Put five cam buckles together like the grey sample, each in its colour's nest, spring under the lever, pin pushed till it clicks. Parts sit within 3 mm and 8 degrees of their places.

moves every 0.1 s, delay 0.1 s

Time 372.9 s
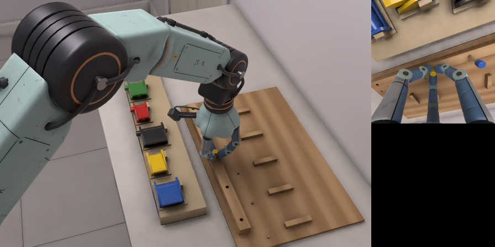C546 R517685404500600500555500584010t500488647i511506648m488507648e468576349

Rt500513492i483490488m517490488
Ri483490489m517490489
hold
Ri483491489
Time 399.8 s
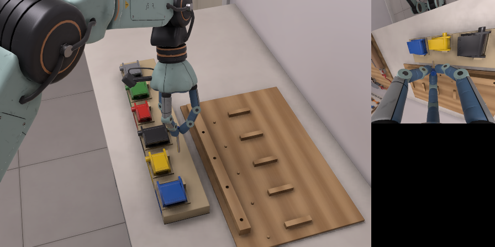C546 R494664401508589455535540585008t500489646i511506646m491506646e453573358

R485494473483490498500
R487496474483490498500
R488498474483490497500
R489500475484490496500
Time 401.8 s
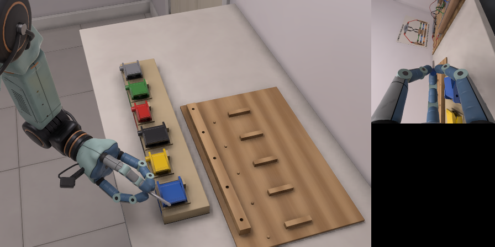C546 R481670367587511452503596527007t500488646i511506646m490505646e432580373

R493509502492483496500
R492510503492483497500
R491510504493483498500
R491509504493483498500
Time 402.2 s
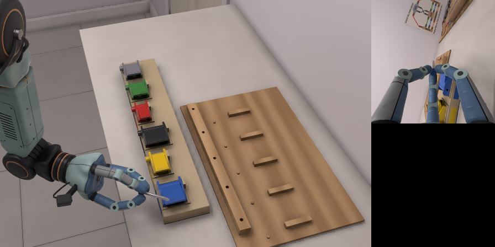C546 R478674369597502475502599517007t500488646i511506646m490505646e427586378

R490509504493482498500
R490510504494482499500
R488510505494482500500
R486510505494482500500
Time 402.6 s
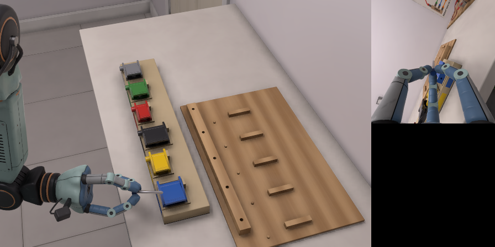C546 R473678372600499502501600508007t500488646i511506646m490505646e422593382

R486510505495483500500
R488511505496485501500
R493511504497489500500
R497512503498493500500
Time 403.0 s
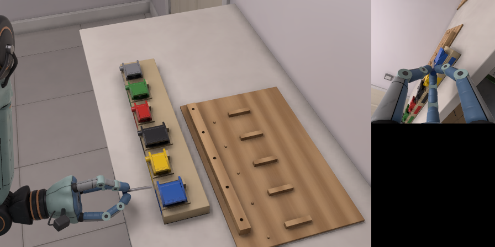C546 R468683375597500524500600501007t500488646i511506646m490505646e418600386

R501512503499497500500
R503510502
R503507501
R501504500
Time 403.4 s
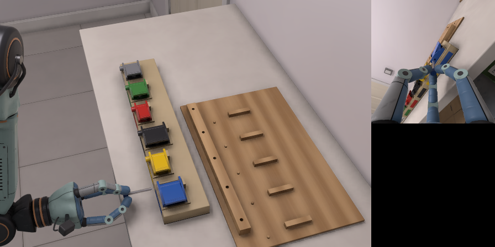C546 R469687376596500526500600500007t500488646i511506646m490505646e420605387

R500502500
hold
hold
R501500500
hold
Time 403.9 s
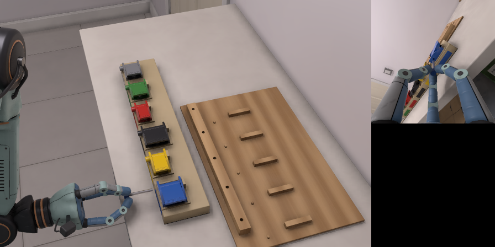C546 R469687376596500527500600500007t500488646i511506646m490505646e420606387

R503500500
R504500500500500499500
R504500500
R504501501500500499500
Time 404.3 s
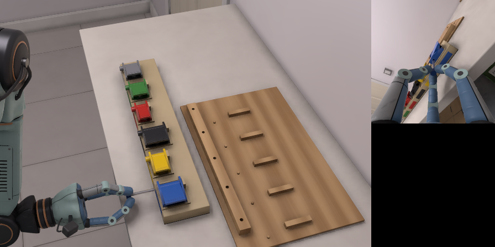C546 R470687376596499526501600500007t500488646i511506646m490505646e422607387

R503501501
R502500501
R501500500
hold
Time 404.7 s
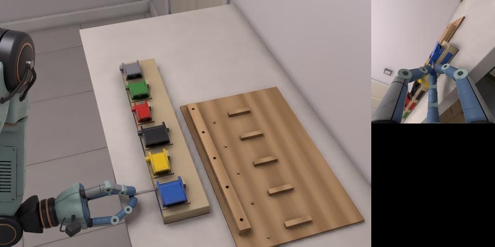C546 R471688376596499526501600500007t500488646i511506646m490505646e424607387

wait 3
R501499500
R502499500
R502500500
R502500500500500499500
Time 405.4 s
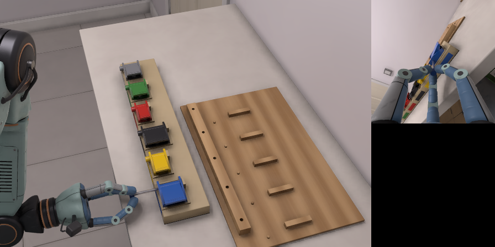C546 R472688376596499526501600500007t500488646i511506646m490505646e425607387

R503500501
R503500501t500511494i488493493m512495494
R503500501
R504500502
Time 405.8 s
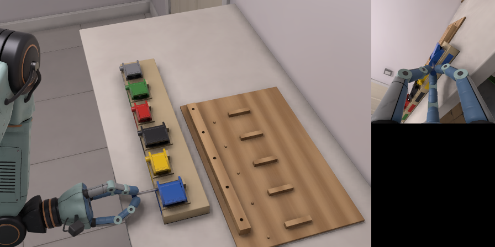C546 R473688376596498526502600500007t500489646i511506646m491506646e426607387

R505500502
R505500501
R504501501
R504501501
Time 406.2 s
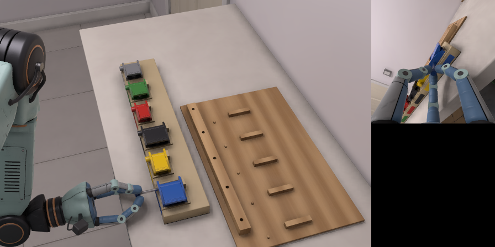C546 R475688377596498526502600500007t500489646i511506646m491506646e429607387

R505500501t500510495m511493493
R505499501
R505500501
R504500502
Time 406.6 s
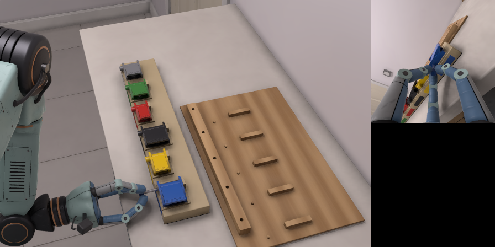C546 R477688377596498526502600500007t500489646i511506646m491506646e431607386

R504500502
R504500501
hold
hold
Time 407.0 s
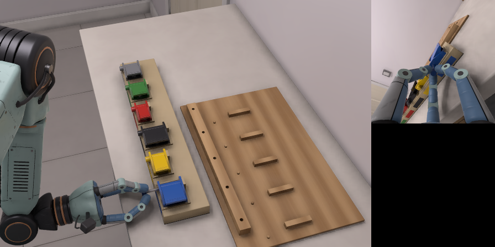C546 R478688378596498526502600500007t500489646i511506646m491506646e433607386

R501500500
hold
hold
Rt500505497i493496496m506497497
Rt500501500i499500500m501500500
Rt500498500i502501500m498501500
Rt500496500i503502500m497502500
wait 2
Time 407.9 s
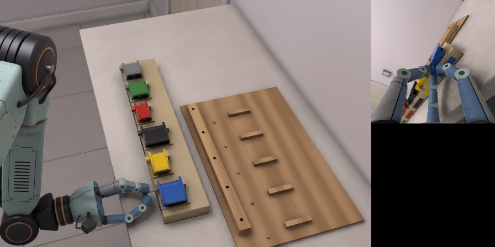C546 R478688378596498526502600500014t500486646i514508646m488507646e433607385

Rt500499500m498501500
Rt500498500m498501500
hold
R499500500
R497500499
R495500498m499500500
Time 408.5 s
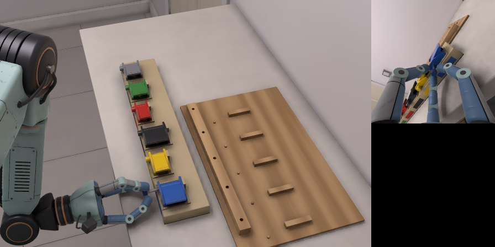C546 R478688378596498526502600500018t500483646i515509646m486509646e432607386

R494500498
R493500498
R493500498
R493500497
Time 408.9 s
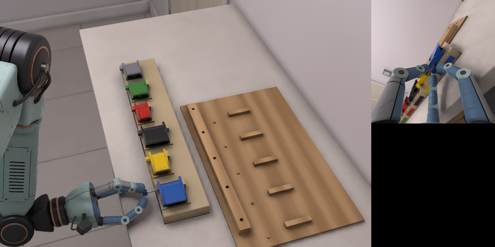C546 R475688377596498527502600500019t500483646i515509646m485509646e429607387

R494500498
R496501499
hold
hold
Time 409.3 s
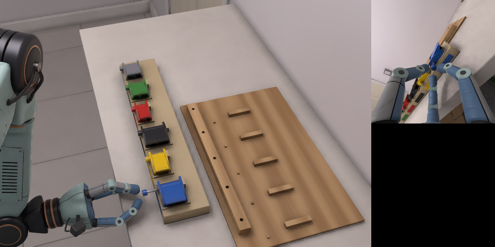C546 R473688376596498527502600500019t500483646i515509646m485509646e427608387

hold
Rt500504500i496498500m504498500
hold
Ri496498500
Rt500504500i496498500m504498500
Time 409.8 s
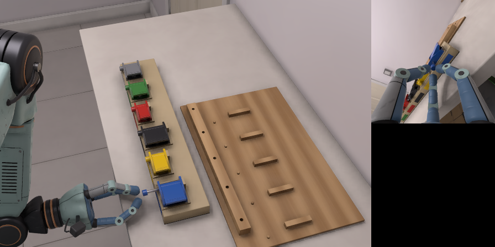C546 R473688376596498526502600500011t500486646i511507646m488507646e427608387

Ri496498500m504498500
Rt500504501i496497500m504498500
Rt500504501i496497500m504497500
Rt500504500i496497500m504497500
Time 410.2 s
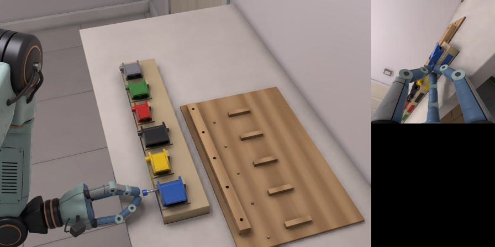C546 R473688376596498526502600500002t500491647i507504647m492505647e427608387

Rt500505500i496498500m504497500
Rt500507496i492495495m508496495
Rt500515491i481489487m518490487
R501500500t500523485i472484477m527484478
R502500501t500524485i470483475m529483476
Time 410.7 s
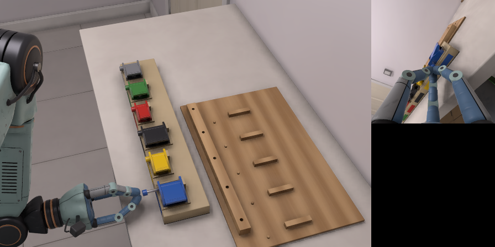C546 R473688376596498526502600500000t500494646i505503647m494503646e427608387

R503500501t500524485i471483475
R503500501m528484476
R504500501
R504500501
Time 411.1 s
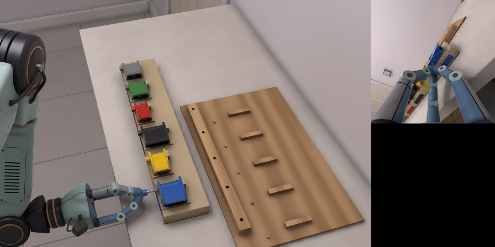C546 R475688376596498526502600500000t500494646i505503647m495503646e428608387

R505500502
R506500502
R507500502
R508500502
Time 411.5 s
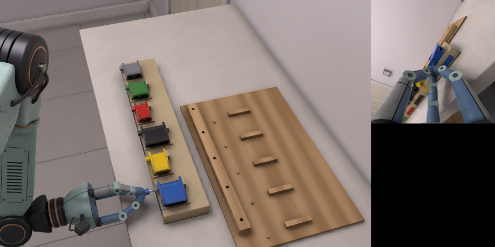C546 R476688377596498526502600500000t500494646i505503647m495503646e430607386

R507500502
R507501503
R507501503
R507500502
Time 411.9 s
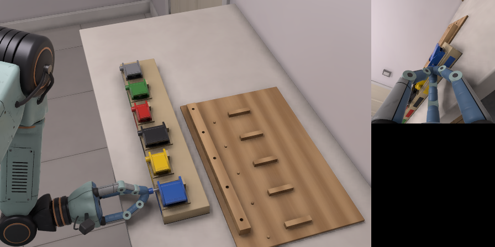C546 R478688378596498526502600500000t500494647i505503647m495503646e432607386

R507500502
R506500502
R505500502
hold
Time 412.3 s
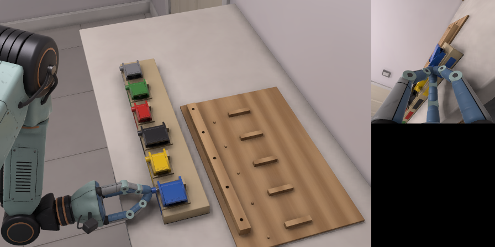C546 R479688378596498526502600500000t500494646i505503647m495503646e434607385

hold
R503500501
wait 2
R503500501
R504500501
hold
R504500501
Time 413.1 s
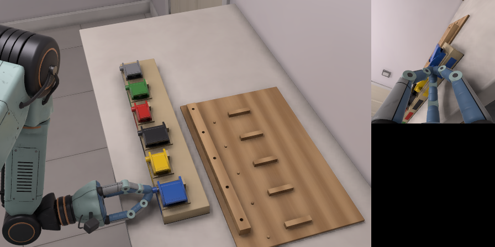C546 R480688378596498526502600500000t500494646i505503647m495503646e435607385

R504500501
hold
R504500501
hold
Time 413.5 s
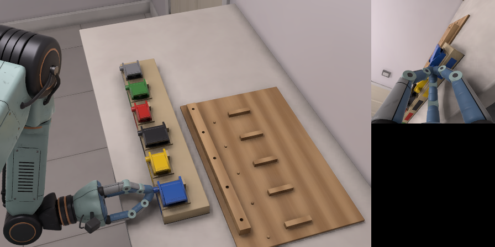C546 R480688378596498526502600500000t500494646i505503647m495503646e435607385

R504500501
R504500501
R504500502
hold
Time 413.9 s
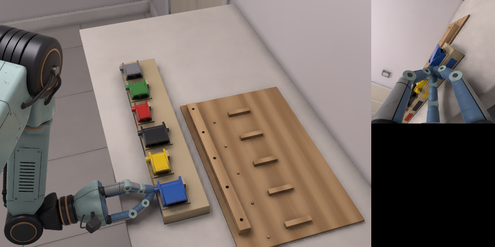C546 R480688378596498526502600500000t500494646i505503647m495503646e436607385

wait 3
R504500502
hold
hold
R503500501t500520486i474485478m525485479
R501499500t500507494i488493490m512493490
R497499499t500492499i505503498m495503498
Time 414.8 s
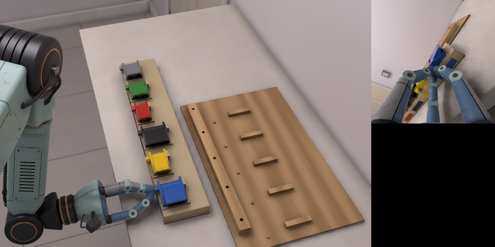C546 R480688378596498526502600500000t500494646i505503646m494503646e435606385

R493498498t500487500i511506500m489506500
R489496497t500489501
R488493497
R490489497m497502501
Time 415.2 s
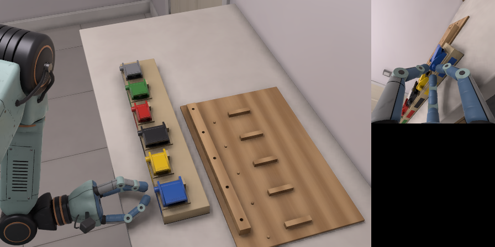C546 R476685377596498527502600500021t500481646i515509646m484509646e431605386

R492486498
R493485498i501501500
R494485498
R496489498
